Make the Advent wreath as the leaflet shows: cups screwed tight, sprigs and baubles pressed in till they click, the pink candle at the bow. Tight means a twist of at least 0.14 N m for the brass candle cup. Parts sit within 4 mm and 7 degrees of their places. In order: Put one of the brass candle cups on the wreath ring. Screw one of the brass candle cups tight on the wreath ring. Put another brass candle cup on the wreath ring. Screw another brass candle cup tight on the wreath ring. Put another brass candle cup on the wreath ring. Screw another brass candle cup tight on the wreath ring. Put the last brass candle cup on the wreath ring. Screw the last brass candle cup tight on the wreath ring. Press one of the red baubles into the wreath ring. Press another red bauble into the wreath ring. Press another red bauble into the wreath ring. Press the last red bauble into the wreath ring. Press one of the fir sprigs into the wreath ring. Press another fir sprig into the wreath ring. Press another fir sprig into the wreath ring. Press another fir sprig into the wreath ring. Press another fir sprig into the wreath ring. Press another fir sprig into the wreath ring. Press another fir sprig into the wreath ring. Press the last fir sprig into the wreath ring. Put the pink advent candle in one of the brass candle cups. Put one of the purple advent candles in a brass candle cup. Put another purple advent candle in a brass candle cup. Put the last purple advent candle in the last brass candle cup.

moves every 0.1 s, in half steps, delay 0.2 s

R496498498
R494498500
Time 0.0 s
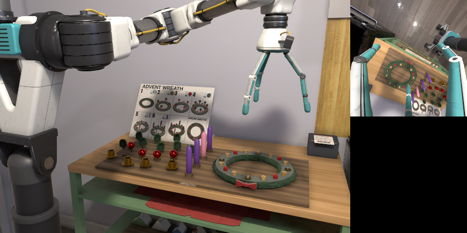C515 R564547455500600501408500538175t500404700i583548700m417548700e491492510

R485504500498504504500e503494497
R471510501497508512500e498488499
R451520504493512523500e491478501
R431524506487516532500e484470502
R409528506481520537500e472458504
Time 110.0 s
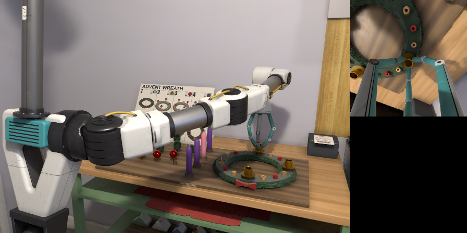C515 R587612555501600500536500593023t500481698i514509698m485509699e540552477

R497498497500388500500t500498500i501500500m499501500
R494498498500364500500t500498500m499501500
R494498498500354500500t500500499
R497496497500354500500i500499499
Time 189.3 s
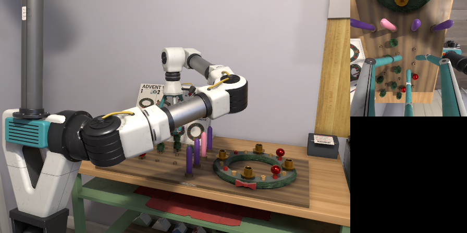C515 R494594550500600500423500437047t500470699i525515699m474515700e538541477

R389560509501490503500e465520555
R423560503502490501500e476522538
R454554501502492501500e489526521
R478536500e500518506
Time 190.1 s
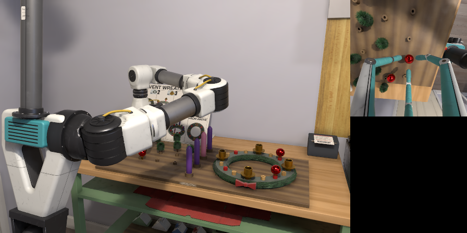C515 R464610553500600500429500429047t500470699i525515699m474515700e529546493

R496534500
R496542498
R498532499
hold
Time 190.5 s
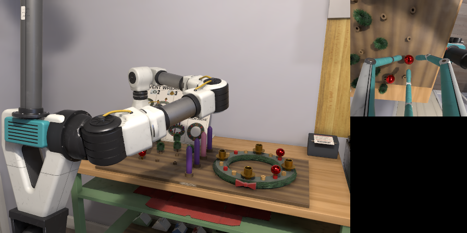C515 R464613553500600500429500429047t500470699i525515699m474515700e529547493

hold
R496500498
hold
hold
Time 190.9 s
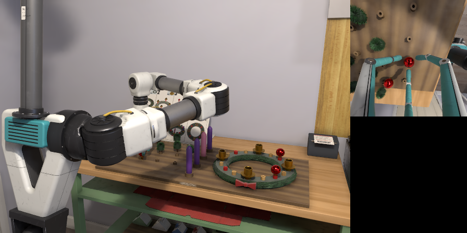C515 R464617553500600500429500429047t500470699i525515699m474515700e529549493

Rt500502500i498499500m503498499
R498498499t500508500i494496500m508496499
Rt500501500i499499500m502499500
Rt500506498i493495498m508496498
Rt500502500i499499500m501499500
Rt500503501i497499501m503498501
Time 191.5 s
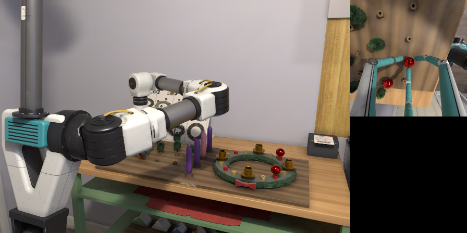C515 R464618553500600500429500429037t500475699i522513699m479512699e529549494

Rt500502501i498499501m502499501
Rt500503500i497498500
Rt500507498i492495497m509495497
Rt500514495i483490493m517490493
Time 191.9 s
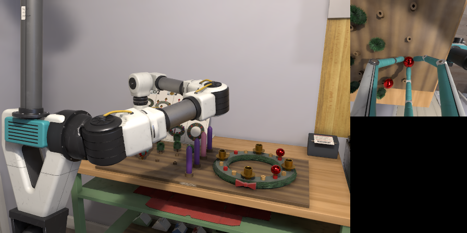C515 R464618553500600500429500429030t500479700i519511700m482510700e529549494

Rt500519493i476486490m524486490
Rt500517494i477487491
hold
Ri477486491
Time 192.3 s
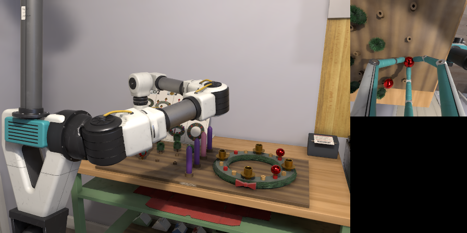C515 R464618553500600500429500429026t500482698i517510699m484510699e529549493

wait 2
R498472499
R504442500
R532412502
R564402502
R601406502
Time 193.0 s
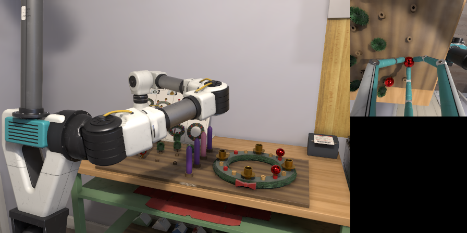C515 R465614553500600501429500429025t500482698i517510699m484510699e529548493

R623414500
R636424499
R640430501
R641436503e526482446
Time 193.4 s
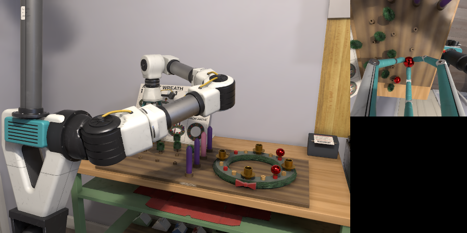C515 R479598554499600501429500429025t500482698i517510699m484509699e534542485

R643440504e520474452
R646448503e517470453
R648454502t500515495m523488491e511476461
R653462501e508486475
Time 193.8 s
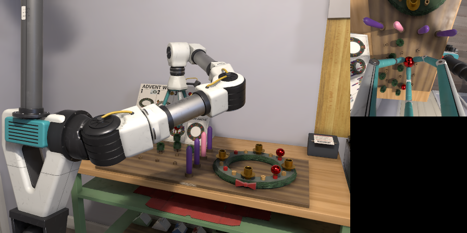C515 R504587554499600500429500429025t500482698i517510699m484509699e538539476

R654472502e506496485
R656492505e505506493
R650516503e503510497
R636552501
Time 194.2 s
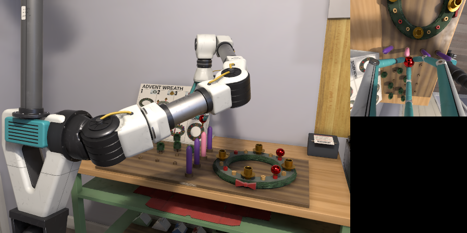C515 R531581554499600500429499429025t500482698i517510699m484510699e540536470

R617582500
R583602497
R553608498
R524592499
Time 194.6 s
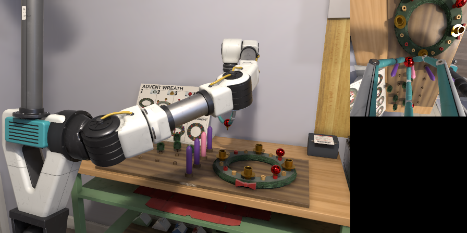C515 R556588554499600500429499429025t500482698i517510699m484510699e541539470

R506568500
R500538500
hold
R496502498
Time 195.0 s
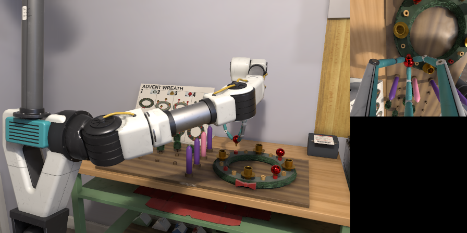C515 R563604554499600500429500429025t500482698i517510699m484510699e544546468

Ri476487490
hold
hold
hold
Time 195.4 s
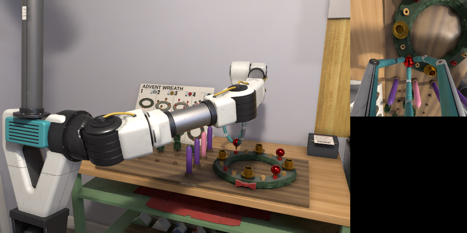C515 R563607554500600500429500429025t500482698i517510699m484510699e544547468

hold
R494496498
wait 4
R498498499
R498500499
R498504499
R496508498
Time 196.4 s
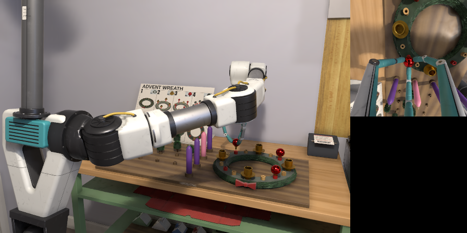C515 R563607554500600501429500429025t500482698i517511699m484510699e544547467

R496510498
R496510498
R496510498
R496510498
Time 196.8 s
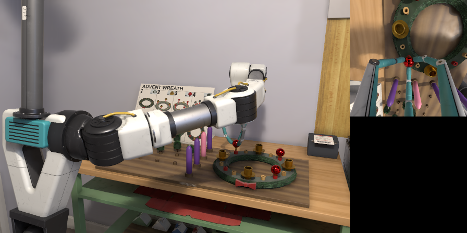C515 R563608554500600500429500429025t500482698i517511699m484510699e544548467

R497510497
R497508497
R497508497
R496508498
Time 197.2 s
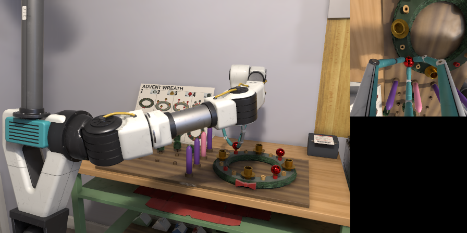C515 R563611554500600501429500429025t500482698i517510699m484510699e544549467

R496508498
hold
R499496497
hold
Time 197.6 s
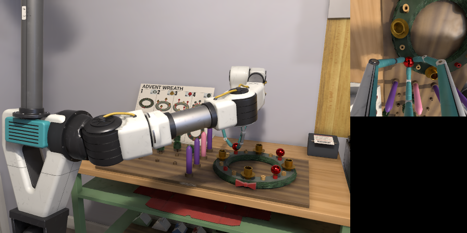C515 R563612554500600501429500429025t500481698i517510698m484510699e545550467

hold
R497498497t500515496i477488491m524487490
hold
hold
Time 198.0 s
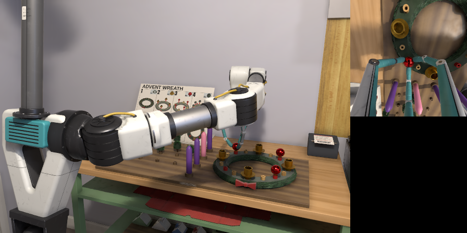C515 R563612554500600501429500429025t500481698i517510698m484509699e544550467

Rt500509498i486492495m515492495
Rt500502499i498499499m503499499
Rt500499500i501500500m499501500
Rt500499500i501501500m499501500
Rt500499500i501501500m499501500
Rt500498500i502501500m499501500
Rt500493500i506503500m493504500
Rt500491501i506503501m493504500
Rt500495501m495503500
hold
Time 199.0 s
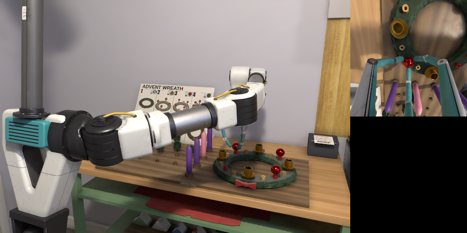C515 R563612554500600500429500429036t500476698i521513699m479512699e545550467

Ri501500500
R498494499
R496484498
R496464498
R485436500500498500500
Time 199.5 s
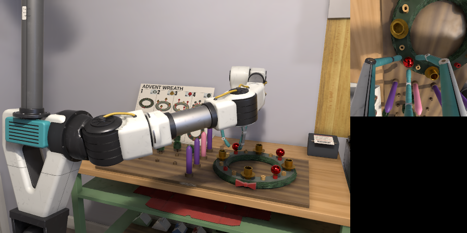C515 R563612554500600500429500429046t500471699i525514699m474515699e545550467

R464404505500494500500
R431392511500488500500
R396406518500484500500
R366432521500480500500
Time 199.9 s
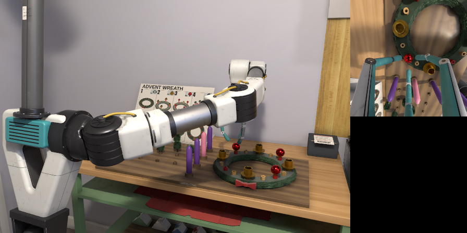C515 R561603554499600501430500429046t500471699i525514699m474515699e544546468

R347460526498478499500
R338480527498478499500
R333494527499478502500e474488543
R334506526499478502500e472496547
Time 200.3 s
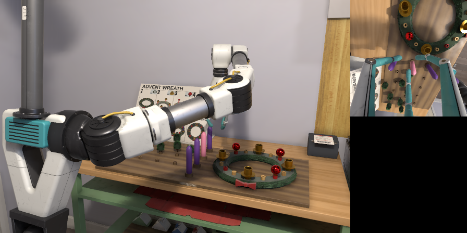C515 R541590558500600501438500421046t500471699i525514699m474515699e540540472

R338516527499476502500e467498556
R338524527499476502500
R337526529499476502500
R335526524501476503500
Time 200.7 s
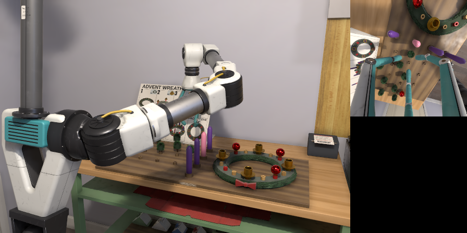C515 R513590564500600500449500414046t500471699i525514699m474515699e535539481

R337528525502476501500
R341532526502478501500
R343536525500478500500
R348540523500478500500
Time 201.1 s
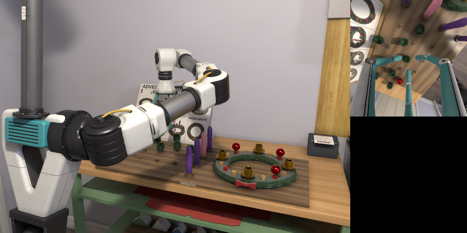C515 R486595569500600500462500407046t500471699i525514699m474515699e527539493

R363546518500480500500
R388548515501482503500
R422546512501484503500
R452536506501488503500
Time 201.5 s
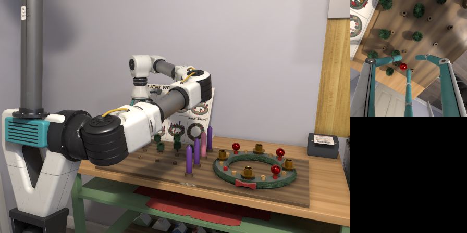C515 R460602574500600500475500403046t500471699i525514699m474515699e515541506

R478522502500492500500
hold
hold
hold
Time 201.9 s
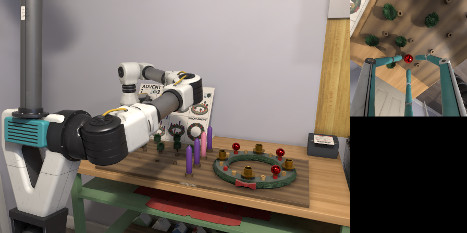C515 R450609576499600500482500402046t500471699i525514699m474515699e509545511

hold
hold
R498498499
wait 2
R498518499e503506499
R496536498
R496542498
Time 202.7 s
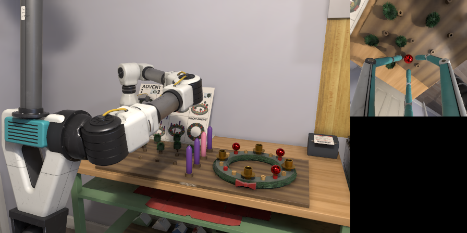C515 R450610576500600500483500401046t500471699i525514699m474515699e509545511

R496534498
hold
hold
hold
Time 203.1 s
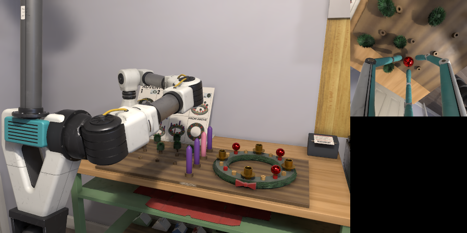C515 R450617576500600500483500401046t500471699i525514699m474515699e510547511

Rt500503500i498499500m502499500
Rt500508500i493496500m507496500
Rt500501500i498499500m501499500
Rt500506498i492495498m508495498
Rt500502500i498499500m501499500
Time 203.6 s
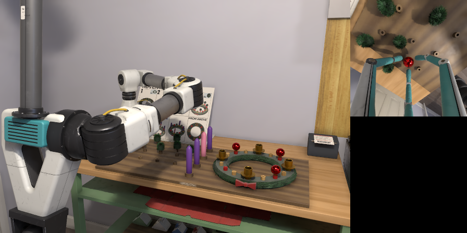C515 R450617576500600500483500401040t500475699i523513699m477513699e510548511

Rt500503501i497498501m503499501
Rt500502501i499500501m502499501
Rt500503499i496498499m504498499
Rt500511496i486492495m513492495
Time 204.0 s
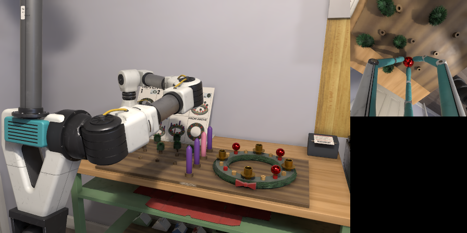C515 R449617576500600500483500401031t500478699i518510699m480511699e510548511

Rt500517494i478487491m522487491
Rt500518494i476486490m523487491
Rt500514496i480489492m519489493
Rt500511497i484491494m515491495
